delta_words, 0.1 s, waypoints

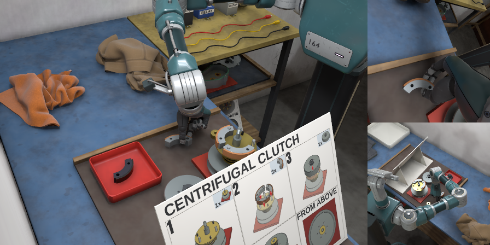R 47 706 747, -6 98 -20, 31 21 93, 16, tips 15 31 124, 24 61 126, 6 62 125, -10 40 61, -21 40 55. Base. Camera 743, 4 66 75, 100 -6 0

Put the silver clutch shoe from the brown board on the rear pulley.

R right 10 up 63 cw 9 close 14t502521493i498489497m500491496r500501497l500501498 B500500499
